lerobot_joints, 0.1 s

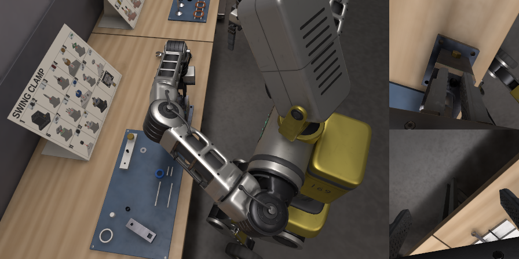R joints 0 103 20 122 -68 100 -130, 309 -360 234, 0 0 -100, 25 97 0, 110. L joints 103 -13 -108 61 -69 79 7, 441 -127 109, 0 0 -100, -90 -44 0, 17. Torso joints 347. Base. Camera 108 393 898, 24 -44 -87, -90 -44 -2
{"right_j1.pos": 0.1, "right_j2.pos": 102.9, "right_j3.pos": 20.1, "right_j4.pos": 121.5, "right_j5.pos": -68.0, "right_j6.pos": 99.8, "right_j7.pos": -129.7, "right_grip.pos": 100, "left_j1.pos": 102.6, "left_j2.pos": -13.5, "left_j3.pos": -107.7, "left_j4.pos": 61.3, "left_j5.pos": -68.9, "left_j6.pos": 78.5, "left_j7.pos": 7.0, "left_grip.pos": 15, "t1.pos": 347.2, "forward.pos": 0.0, "left.pos": 0.0, "turn_left.pos": 0.0}

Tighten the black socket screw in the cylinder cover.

{"right_j1.pos": 0.1, "right_j2.pos": 102.9, "right_j3.pos": 20.1, "right_j4.pos": 121.5, "right_j5.pos": -68.0, "right_j6.pos": 99.8, "right_j7.pos": -129.7, "right_grip.pos": 100, "left_j1.pos": 103.8, "left_j2.pos": -13.5, "left_j3.pos": -109.8, "left_j4.pos": 61.4, "left_j5.pos": -66.5, "left_j6.pos": 77.2, "left_j7.pos": 35.1, "left_grip.pos": 15, "t1.pos": 347.2, "forward.pos": -0.1, "left.pos": 0.0, "turn_left.pos": 0.0}
